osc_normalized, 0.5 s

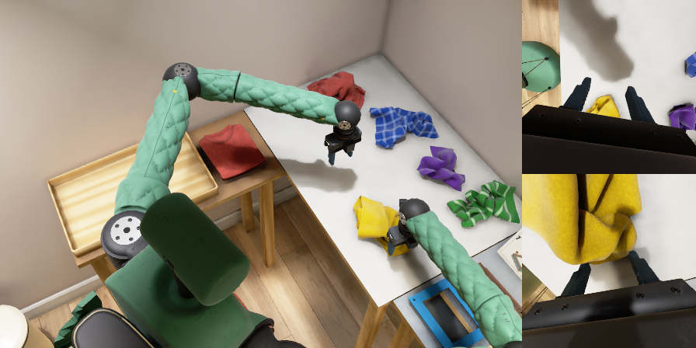R 719 -183 34, -1 0 -100, 87 -50 -1, 67. L 809 140 142, 0 0 -100, 94 -35 0, 60. Base. Camera -148 -445 1620, 40 41 -82, 67 -74 -4

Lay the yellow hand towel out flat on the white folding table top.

[-0.006, 0.005, -0.092, 0.003, -0.003, 0.000, -0.16, 0.000, 0.000, 0.000, 0.000, 0.000, 0.000, -0.09, 0.000, 0.000, 0.000]
